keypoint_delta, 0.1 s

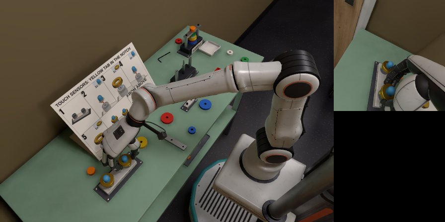R -175 832 379, 0 100 -1, -85 0 -53, 40, tips 21 36 176, 34 96 178, 10 99 177, -14 60 79, -31 59 72. Camera 1749, -2 81 59, 100 2 0

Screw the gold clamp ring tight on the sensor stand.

R502502501491500483507500519t502516496i499490498m499490497r500500500l501500500
